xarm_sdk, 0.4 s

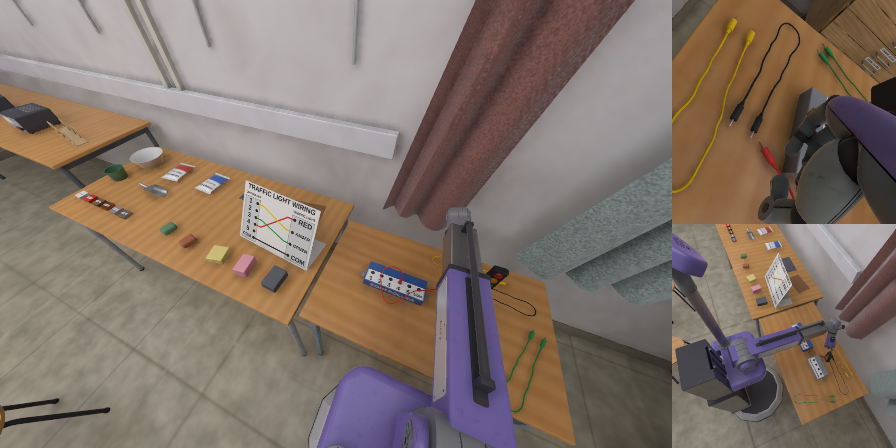R 673 -44 131, 0 24 -97, -28 -93 -23, 8, tips 17 29 104, 18 67 105, 7 36 87, -8 32 78, -18 32 70. Base. Head 23 49. Camera 28 202 926, 61 26 -75, 39 -92 0
arm.set_servo_cartesian([673.4, -44.1, 131.3, -166.8, 3.9, -15.9])
arm.set_gripper_position(71)
arm.move_thumb(17.4, 28.6, 104.0)
arm.move_index(17.6, 66.8, 105.1)
arm.move_middle(6.6, 36.0, 86.8)
arm.move_ring(-8.5, 31.8, 78.2)
arm.move_little(-18.1, 32.3, 70.4)
base.move(0.0, 0.0, 0.0)
head.move(23.0, 48.6)

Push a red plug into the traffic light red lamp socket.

arm.set_servo_cartesian([664.1, -55.1, 105.6, -172.6, 17.4, -26.5])
arm.set_gripper_position(74)
arm.move_thumb(17.4, 28.5, 104.0)
arm.move_index(17.6, 66.5, 105.1)
arm.move_middle(6.5, 36.0, 86.9)
arm.move_ring(-8.5, 31.6, 77.7)
arm.move_little(-18.2, 32.1, 70.9)
base.move(0.0, 0.1, 0.0)
head.move(22.9, 48.6)
